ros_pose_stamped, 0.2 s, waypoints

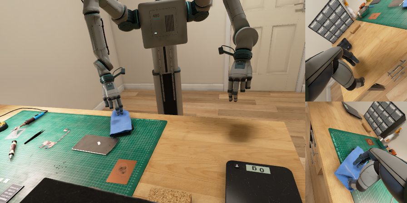R 480 -274 51, 0 0 -100, 96 29 0, 41, tips 15 19 122, 24 75 123, 6 75 123, -8 31 78, -18 32 71. L 612 211 120, -1 1 -100, -87 49 1, 44, tips 15 -18 122, 24 -77 123, 7 -77 123, -9 -31 78, -18 -33 70. Camera 1307 -82 479, -90 -3 -44, 3 99 -13
right_pose: {position: {x: 0.4801, y: -0.2739, z: 0.0508}, orientation: {x: 0.594, y: 0.804, z: 0.002, w: 0.001}}
right_gripper: {position: 0.0409}
right_thumb: {thumb_x: 0.0154, thumb_y: 0.0195, thumb_z: 0.1217}
right_index: {index_x: 0.0237, index_y: 0.0753, index_z: 0.1229}
right_middle: {middle_x: 0.0062, middle_y: 0.0755, middle_z: 0.1227}
right_ring: {ring_x: -0.0084, ring_y: 0.0314, ring_z: 0.0783}
right_little: {little_x: -0.0182, little_y: 0.0323, little_z: 0.0705}
left_pose: {position: {x: 0.6118, y: 0.2110, z: 0.1197}, orientation: {x: -0.504, y: 0.863, z: 0.007, w: 0.001}}
left_gripper: {position: 0.0442}
left_thumb: {thumb_x: 0.0152, thumb_y: -0.0177, thumb_z: 0.1219}
left_index: {index_x: 0.0238, index_y: -0.0770, index_z: 0.1228}
left_middle: {middle_x: 0.0065, middle_y: -0.0769, middle_z: 0.1227}
left_ring: {ring_x: -0.0085, ring_y: -0.0313, ring_z: 0.0783}
left_little: {little_x: -0.0183, little_y: -0.0326, little_z: 0.0701}

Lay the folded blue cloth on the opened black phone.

right_pose: {position: {x: 0.4697, y: -0.2765, z: 0.0588}, orientation: {x: 0.594, y: 0.804, z: 0.002, w: 0.000}}
right_thumb: {thumb_x: 0.0153, thumb_y: 0.0188, thumb_z: 0.1217}
right_index: {index_x: 0.0238, index_y: 0.0757, index_z: 0.1226}
right_middle: {middle_x: 0.0061, middle_y: 0.0760, middle_z: 0.1224}
right_ring: {ring_x: -0.0083, ring_y: 0.0308, ring_z: 0.0774}
right_little: {little_x: -0.0178, little_y: 0.0326, little_z: 0.0712}
left_pose: {position: {x: 0.6116, y: 0.2110, z: 0.1199}, orientation: {x: -0.504, y: 0.863, z: 0.007, w: 0.001}}
left_gripper: {position: 0.0444}
left_thumb: {thumb_x: 0.0153, thumb_y: -0.0178, thumb_z: 0.1219}
left_index: {index_x: 0.0237, index_y: -0.0766, index_z: 0.1228}
left_middle: {middle_x: 0.0066, middle_y: -0.0770, middle_z: 0.1227}
left_ring: {ring_x: -0.0086, ring_y: -0.0310, ring_z: 0.0773}
left_little: {little_x: -0.0182, little_y: -0.0319, little_z: 0.0695}
